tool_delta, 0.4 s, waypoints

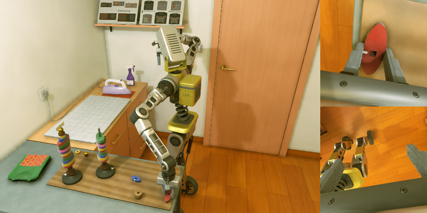R 5 638 1975, 0 100 0, 41 0 91, 110. L 27 1027 943, 0 100 0, -95 0 32, 35. Base. Camera 1894, -1 47 88, 100 2 0

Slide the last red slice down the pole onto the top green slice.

L493517444500500497490 B500500500
